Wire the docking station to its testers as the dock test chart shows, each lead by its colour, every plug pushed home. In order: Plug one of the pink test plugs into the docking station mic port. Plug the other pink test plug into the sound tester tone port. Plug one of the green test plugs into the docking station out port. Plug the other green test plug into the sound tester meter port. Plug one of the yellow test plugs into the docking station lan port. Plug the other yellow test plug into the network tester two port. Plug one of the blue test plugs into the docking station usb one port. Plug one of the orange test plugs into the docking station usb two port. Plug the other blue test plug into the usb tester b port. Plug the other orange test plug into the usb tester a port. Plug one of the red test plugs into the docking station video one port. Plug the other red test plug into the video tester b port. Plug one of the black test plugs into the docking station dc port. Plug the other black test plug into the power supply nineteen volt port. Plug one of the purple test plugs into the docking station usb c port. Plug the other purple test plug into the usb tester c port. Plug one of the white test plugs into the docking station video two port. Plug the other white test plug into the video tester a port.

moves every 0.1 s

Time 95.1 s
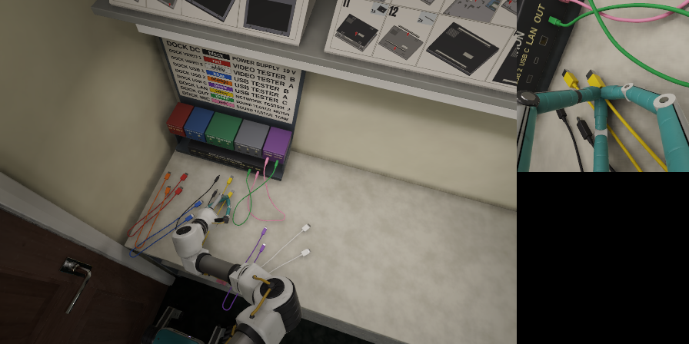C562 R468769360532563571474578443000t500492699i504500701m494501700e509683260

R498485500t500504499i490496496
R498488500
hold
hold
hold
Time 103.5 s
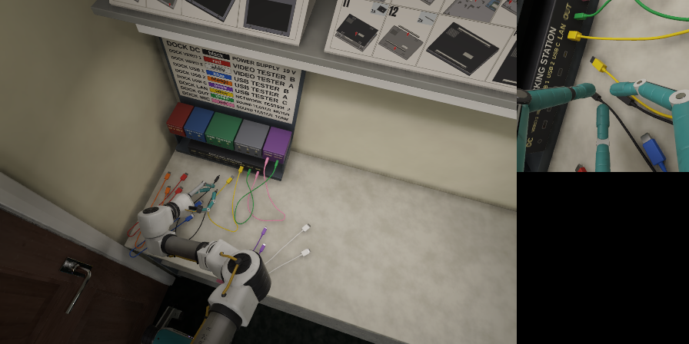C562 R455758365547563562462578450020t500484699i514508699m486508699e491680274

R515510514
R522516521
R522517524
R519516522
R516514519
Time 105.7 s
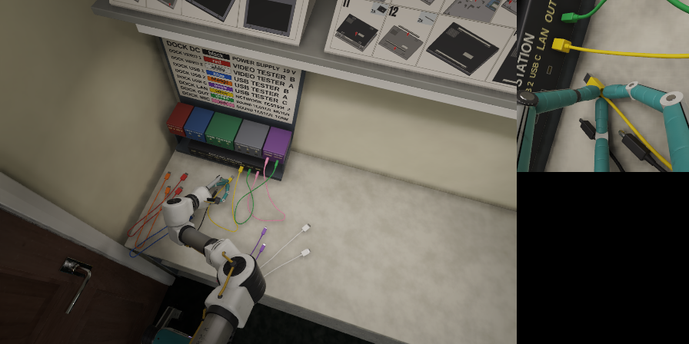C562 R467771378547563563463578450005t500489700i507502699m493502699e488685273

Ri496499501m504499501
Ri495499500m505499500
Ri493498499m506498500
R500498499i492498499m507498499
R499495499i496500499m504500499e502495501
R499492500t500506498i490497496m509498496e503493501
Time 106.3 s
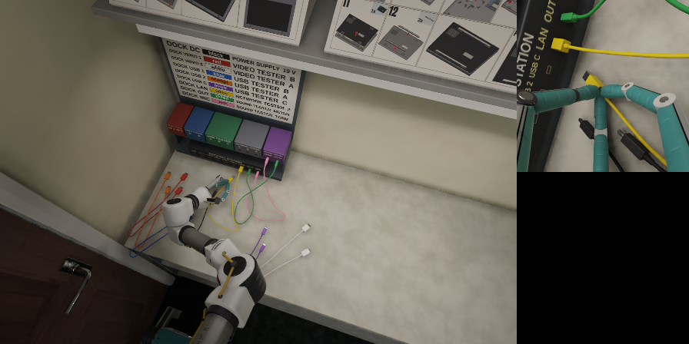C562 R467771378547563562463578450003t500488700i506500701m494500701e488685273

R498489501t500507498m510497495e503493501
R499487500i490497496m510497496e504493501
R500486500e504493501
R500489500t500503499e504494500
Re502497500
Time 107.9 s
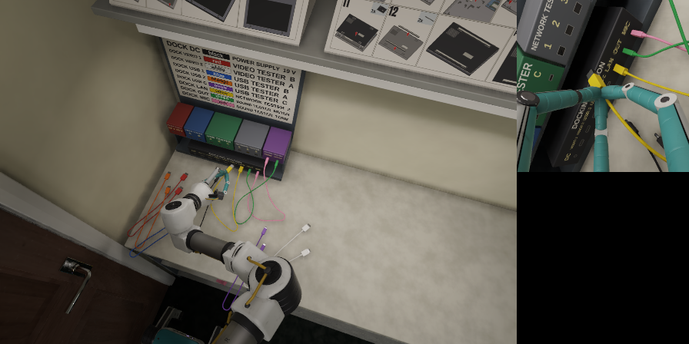C562 R470739373536555575475584451000t500492699i505501701m495500700e507667268

R538464482506488497500
R543479493505489497500
R539488507504490497500
R526496519503493498500
R514499523
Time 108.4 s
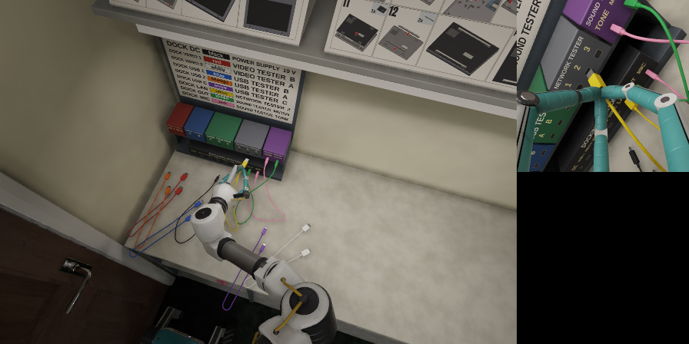C562 R485731374527549583485587454000t500492699i505501701m495500700e522661254

R505502521
R500503516
R499502509
hold
R499499500
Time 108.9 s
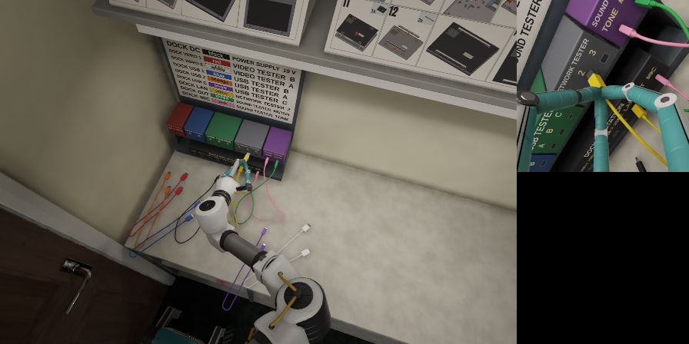C562 R486732380527548583485588454000t500492699i505501701m495500700e520662256

hold
hold
R500501500498495500500
R501502501496491500500
R503503503495488499500
R503504503495488499500
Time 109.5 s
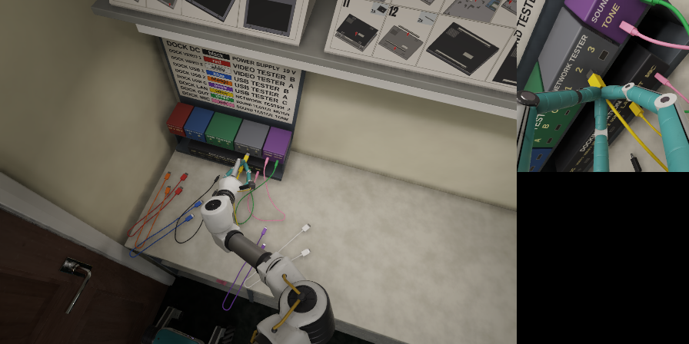C562 R486734380520551584489586450000t500492699i505501701m495500700e522660254

R502504504496491499500
R500503504
R498502505
R498501504
R499500503e497499504
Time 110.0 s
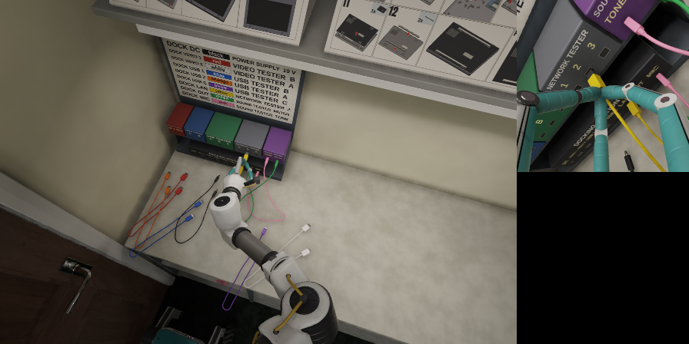C562 R487736382514554583494584446000t500492699i505501701m495500700e522659254

R500499502
R499498503
hold
hold
R499498502
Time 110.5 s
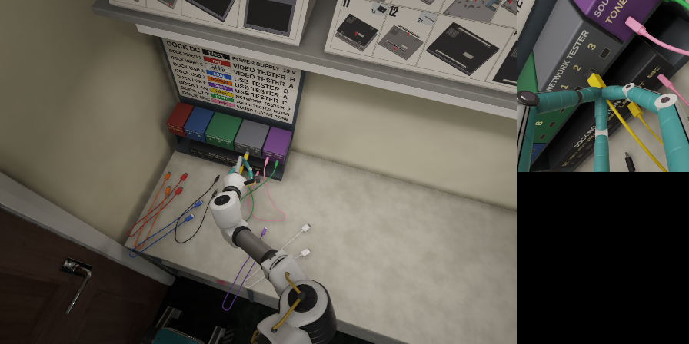C562 R487736383514554583494584446000t500492698i505502701m495501700e522659255

hold
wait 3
R500497503498500502500
R501495504496499504500
R503494505497499506500
R503495505499499506500
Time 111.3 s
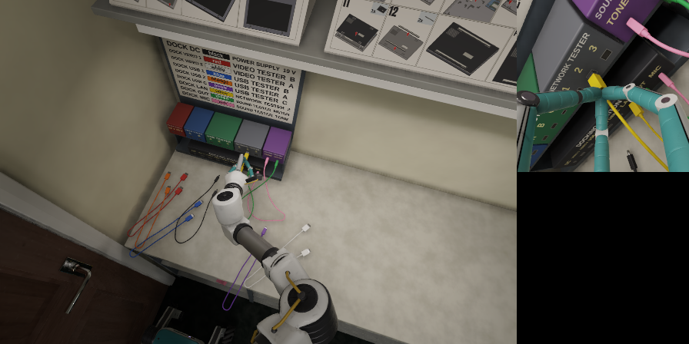C562 R487735384511557581491582443000t500493698i505502701m495501700e522656255

R502496505499500499500
R501496506498500493500
R500496507498500494500
R501497507500500499500
R503498507
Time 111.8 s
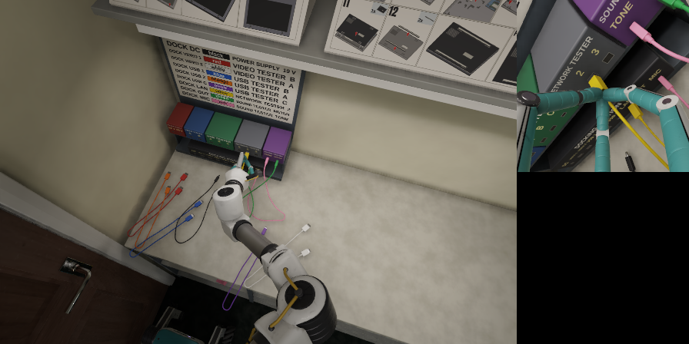C562 R488735385512559580493581441000t500493698i503504700m495503700e521654256

R504497508501500502500
R503497508
R502497507
R503497508
R503497509
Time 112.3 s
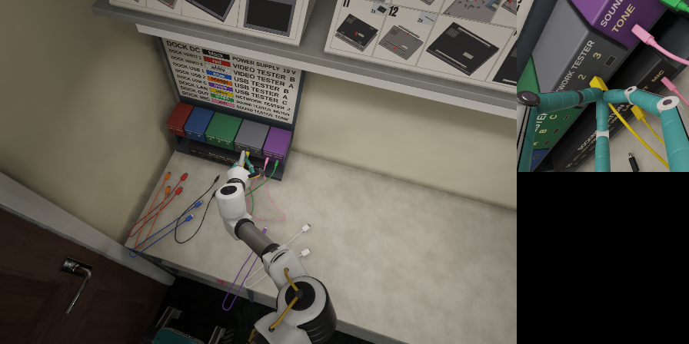C562 R488734386510559580492581442000t500494698i502505700m494503700e521654256

hold
hold
hold
R501499504t500499500i496492498m509494497
R498500501t500494501i504497499m501499498
R497501498t500488501i513502500m492504499
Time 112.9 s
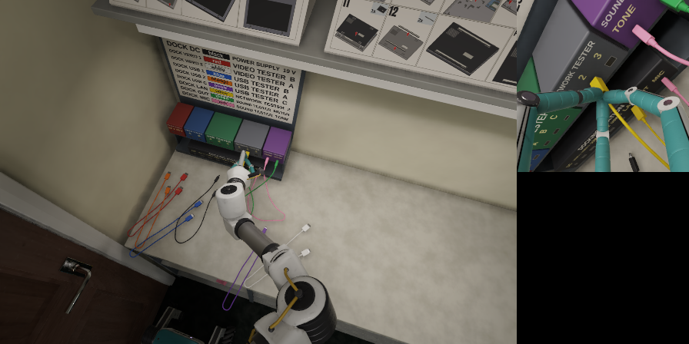C562 R488734386510559580492581442001t500492698i502506699m494503700e521654256

R496500495t500488501i515504500m489507499
R495497492i515505501m488508500
R495493491i507503500m494504500
R495487491i502501500m499501500
R494485492i499500500
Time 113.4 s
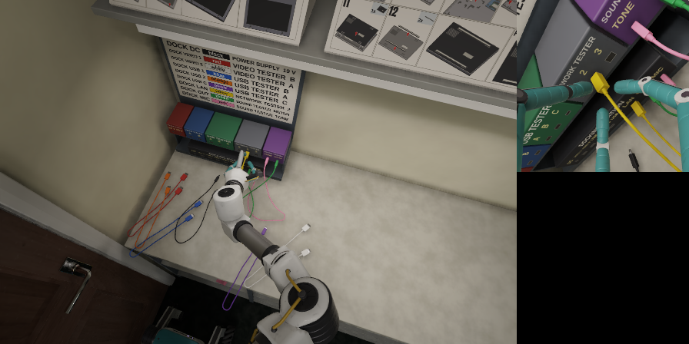C562 R487733384511558580492581442029t500480699i519511699m481511699e522654255

R495487494
hold
hold
hold
R492496486500502500500t500502500i498499500m501499500
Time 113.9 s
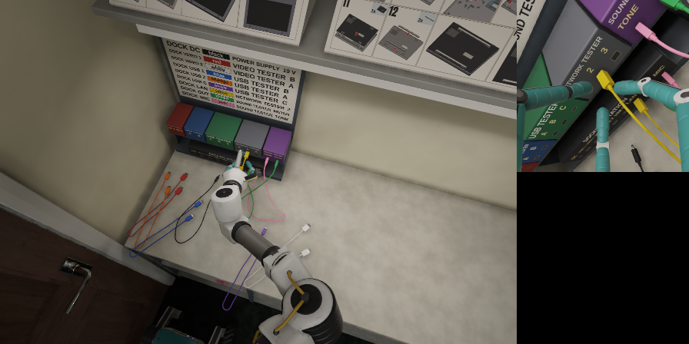C562 R486730383511559580492581442028t500480699i518511699m482510699e523652254

R485494473500504500500t500503499i496497499m504498499
R476493459500506500500t500516495i481489493m519489493
R470493453499508500500t500502501i498499501m502499501e503495496
R462497452499508500500t500508498i489494497m510494497e497498504
R455502453498509500500t500493503i508505504m492505504
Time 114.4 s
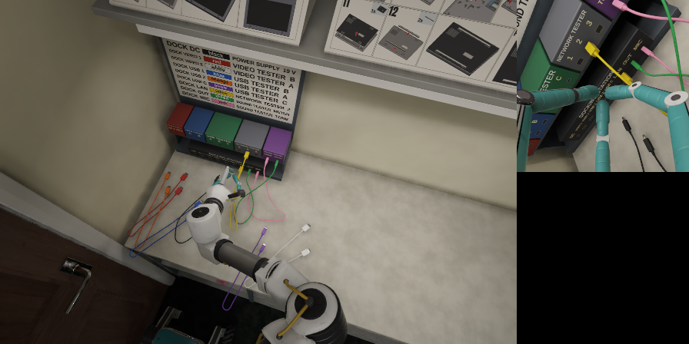C562 R475728365518559579486581443003t500490697i506503697m494503696e524650252

R449508457498509500500i506503502
R446513462498509500500
R444518466499509500500
R445523469499509500500
R449529474499509500500
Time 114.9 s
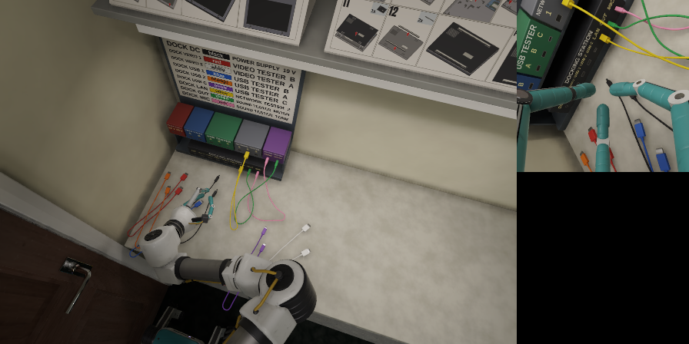C562 R453736349528561574477579443019t500484700i514508700m486508700e512658264

R455534481499508500500e458532528
R468542493499508500500
R481547504499508500500
R493545510499507500500
R499537511499505500500
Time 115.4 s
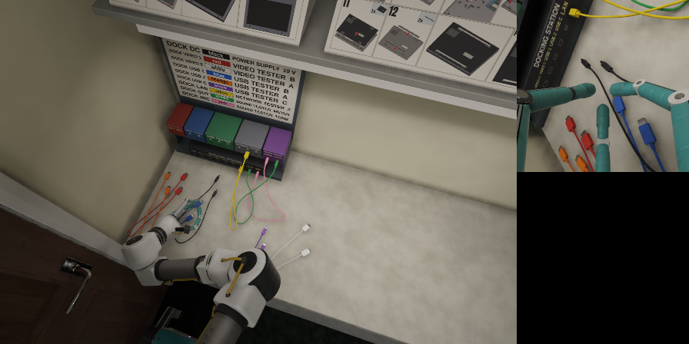C562 R443753347536562570471578445019t500484700i514508700m486508700e496673274

R501522507
hold
hold
hold
R505504508
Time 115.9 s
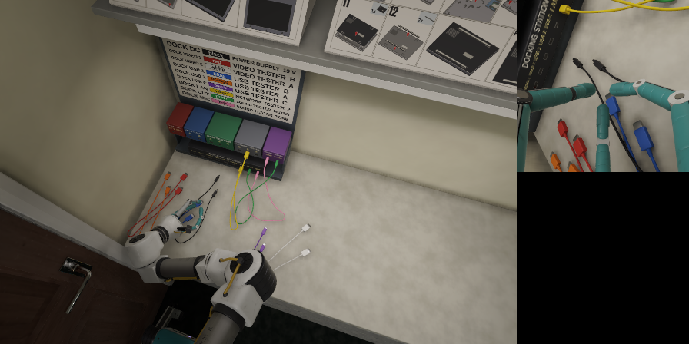C562 R443759349537562569470578445019t500484700i514508700m486508700e494677274

R511510516
R518515523
R520516525
R519514523e503500498
R516513520
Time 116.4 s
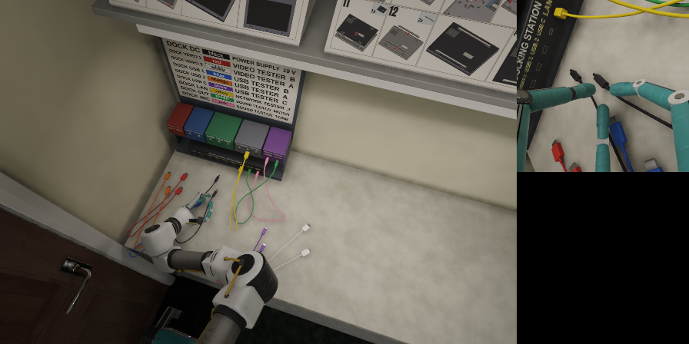C562 R451765358538562568470578445019t500484700i514508700m486508700e494678273

R511512515
R506512511
R503510507
R501507505
R500504503
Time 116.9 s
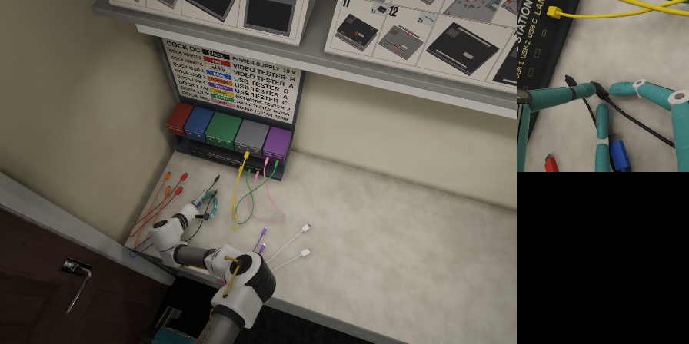C562 R454770363538562569470578445019t500484700i514508700m486508700e493680273

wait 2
Ri500502500
Ri500503500m499503500
Rt500503499i497501500m502501500
R499502499t500506500i496499501m504499501
R498503498t500505500
Rt500504500i495499500m504499500
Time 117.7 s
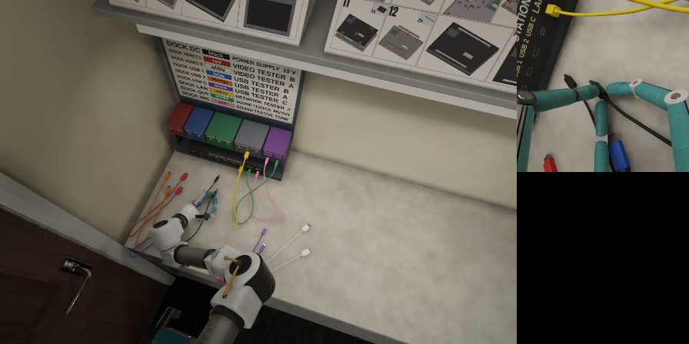C562 R454771363537562569470578445010t500489700i512504700m489504700e493680273

Rt500505500i494500500m506499500
R498501499t500505500i494500500m506500500
Rt500501500i495500500m505500500
Rt500499500i495499500m501502500
Ri494499500
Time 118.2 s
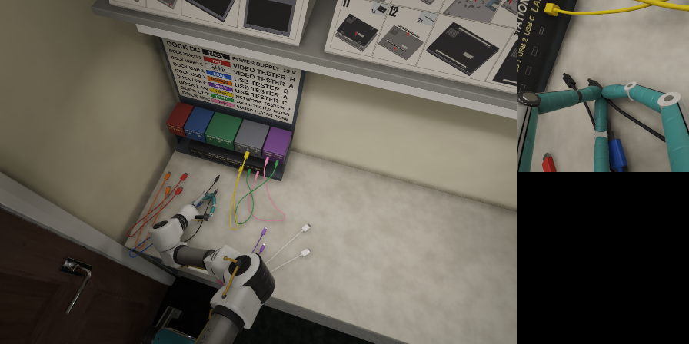C562 R454771363537562569470578445002t500491700i506502700m493502700e493680273

Rt500503499i497500499m504500499
Rt500507498i493498497m509498497
R499497500
R499494500
R499491500t500506498
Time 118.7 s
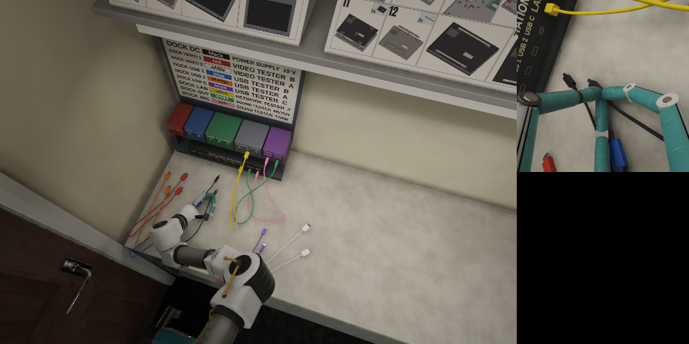C562 R454771363537562569470578445000t500493700i505502700m494502700e493680273

R498489500
R498487499m507496497
R499485498
R507488491500497500500
R516492483500494500500e530494483
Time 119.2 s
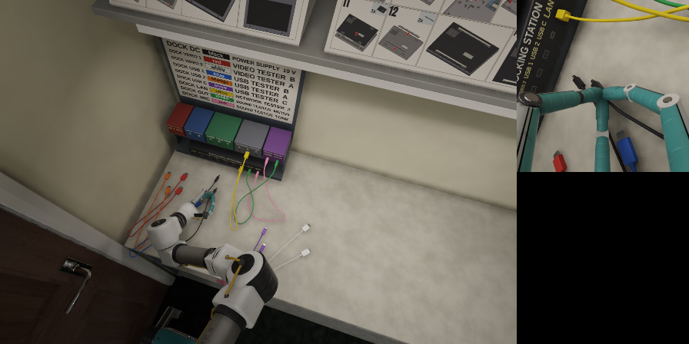C562 R454766363537562569470578445000t500494699i505503700m495503699e495677273

R525498474500490500500e545499469
R529501470500488500500e550507459
R527504469500488500500e546511456
R521505473500490500500e537508462
R514508481500492500500
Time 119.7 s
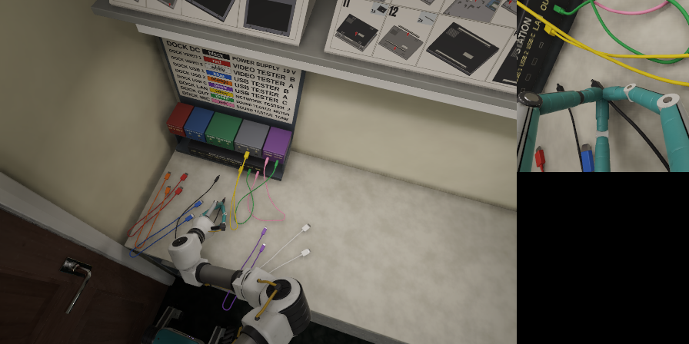C562 R465767351525563574479578441000t500494699i505503700m495502699e514679257

R509510489
R504510496
R502508500e502510492
R500505501
R500502500
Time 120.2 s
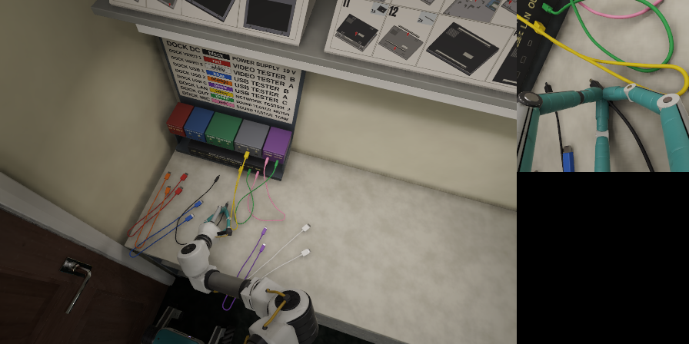C562 R467771349522563574481578440000t500494699i505503700m495502699e517682253

hold
hold
hold
R499498499t500501499i497498498m503499498
Rt500494500i504502499m497503499
Rt500491501i509505500m492505500
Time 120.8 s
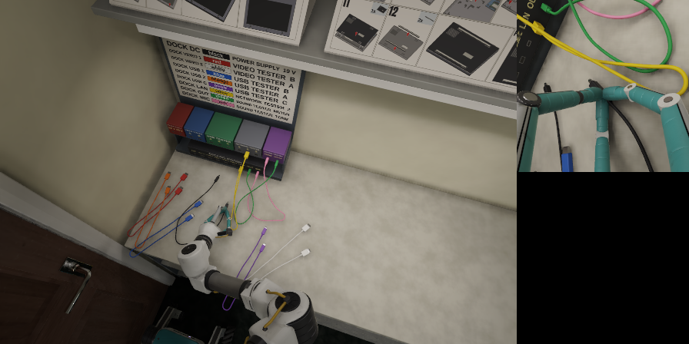C562 R467771349522563574481578440001t500492699i506503699m494503699e517682252

R498494495t500490501i509506501m492506501
R497490491t500495500i508505501m493505501
R494484488
R489480489i501501500m499500500
R481476498500502500500i499499500m501499500
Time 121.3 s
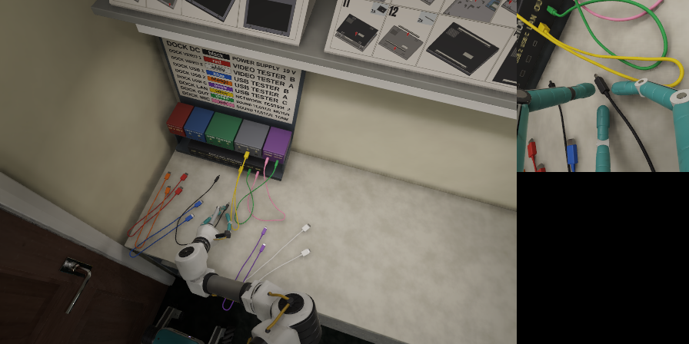C562 R466766346522563574481578440022t500483699i516509700m485509700e519681251

R474476509500505500500
R467478523500507500500
R463483533500509499500
R463491538500509499500e454505538
R465498539500509499500e453507534
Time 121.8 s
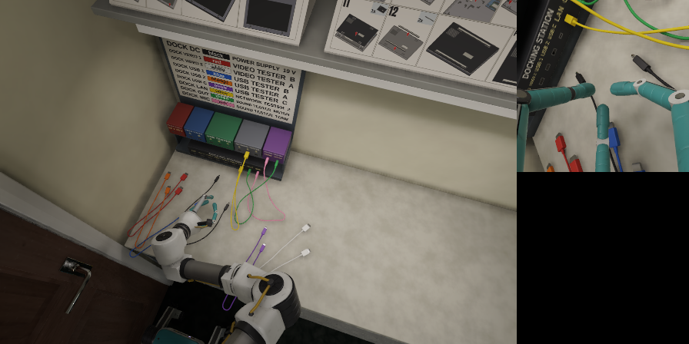C562 R455759353529563572476578442020t500483699i515508700m486508700e506681264

R472501534500507500500e460506526
R479500528501506500500e467505519
R488500516
R494499507
hold
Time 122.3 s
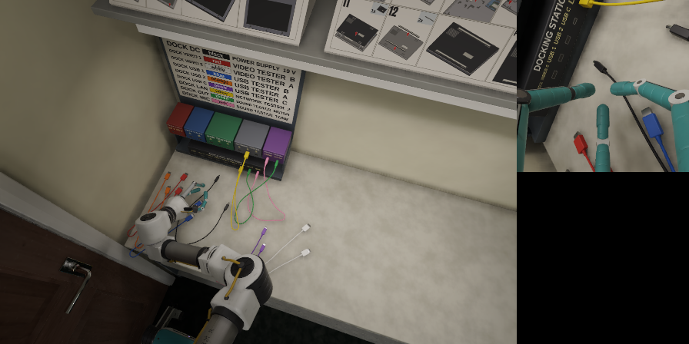C562 R446759366536562570471578444020t500483699i515508700m486508700e492683272

hold
R504504506500500500500
R509509514500501500500
R515515522
R516516525500502500500
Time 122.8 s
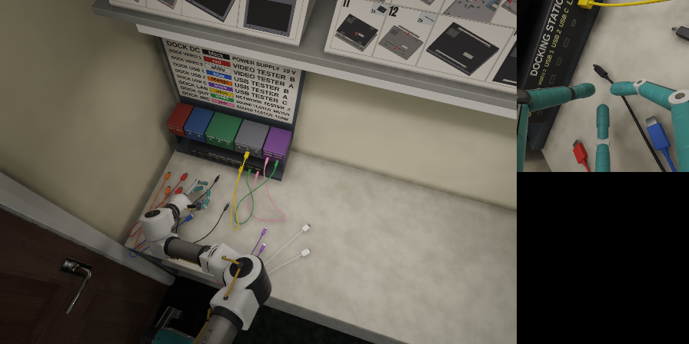C562 R449762370536562569471578445020t500483699i515508700m486508700e491684272

R515516523
R512513519
R509511514
R505509510
R502508507
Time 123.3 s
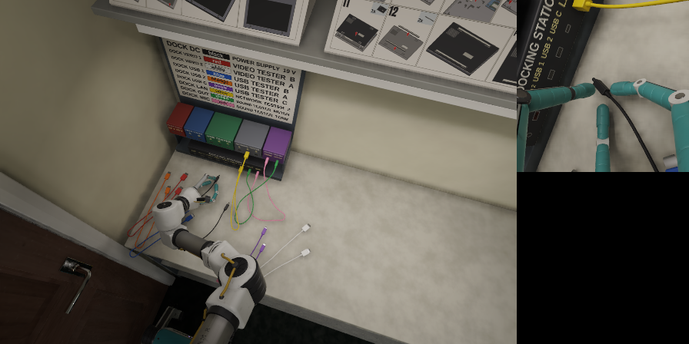C562 R454768378537563569470578445020t500483699i515508700m486508700e488687273

R500506505
R500504503
R500501501
Ri499501500
Ri499502500
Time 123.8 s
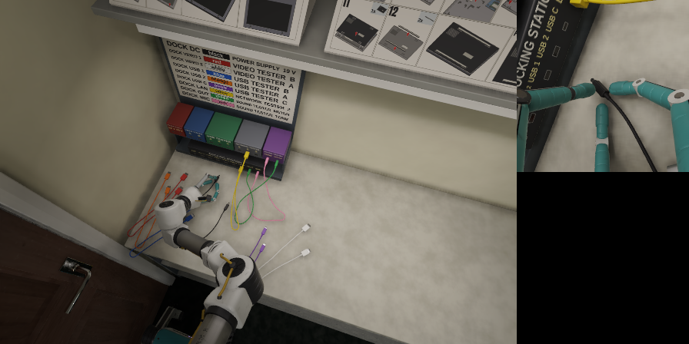C562 R455770380537562569470578445019t500483699i514507699m486507699e487688273

Rm499502500
Rt500502500i497500500m502500500
R499502500t500504500i495499500m504499500
R500503500500501500500t500504500
Rt500504500i496499500m504499500
Rt500504500i496499500m504500500
Rt500504500i496499500m504500500
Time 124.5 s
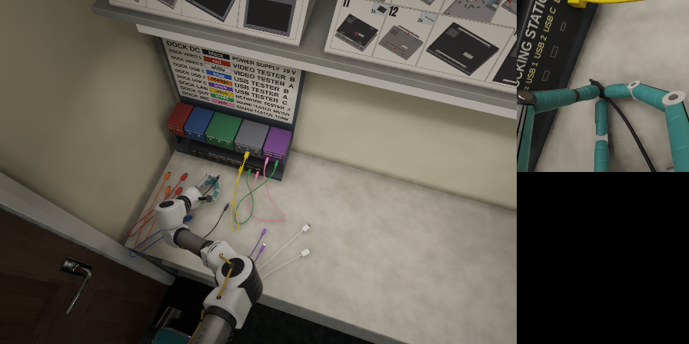C562 R455771380537562569470578445007t500489699i508503699m491503699e487688273

Rt500504500i496499500m504500500
R499500499t500504501i496499501m504500501
Rt500499500i496499500
Ri500501500m505499500
Rm506498499
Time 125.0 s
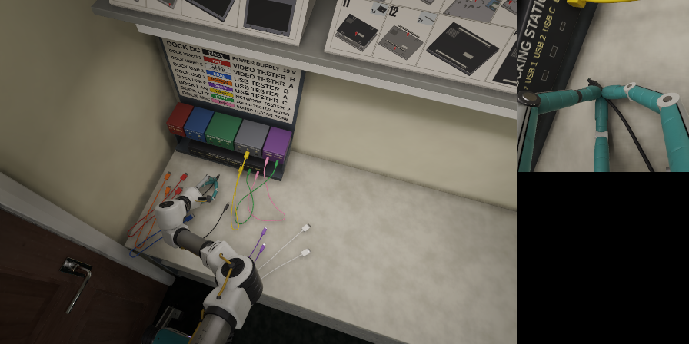C562 R455771380537562569470578445002t500491700i506502700m494502700e487688273

R499497499m506498500
R499495499m506498500
R499491499t500501500i497501499m503500499
R499488499t500506498i490497497m507496496
R499485499
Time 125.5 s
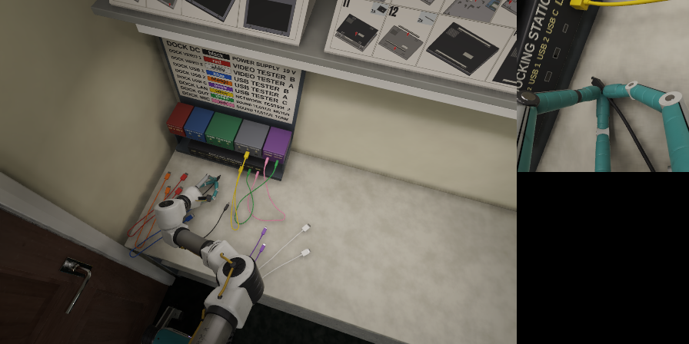C562 R455769380537563568470578445000t500492699i507502700m497502700e488687273

R499483499i491497497
R499478497500499500500
R498473494500498500500e514482500
R499465490500497500500
R499459488500497500500
